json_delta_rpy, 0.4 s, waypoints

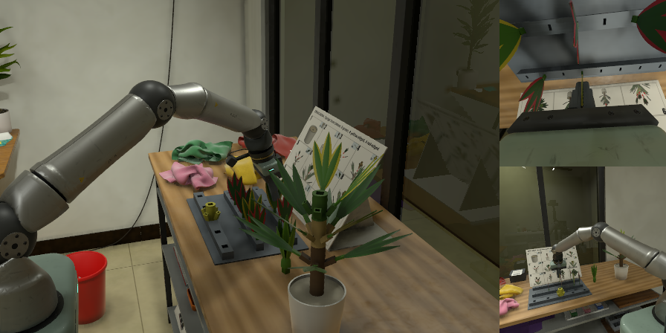R 676 362 81, 26 0 -97, 1 100 0, 2. Base. Camera 230 -918 703, 26 89 -37, 96 -29 -2

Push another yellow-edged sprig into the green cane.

{"arm": {"position": {"x": -4.2, "y": -13.1, "z": 62.8}, "rotation": {"roll": 0.8, "pitch": -0.2, "yaw": -0.7}, "grip": 0.00}, "base": {"forward": 0.0, "left": -0.2, "turn_left": 0.0}}
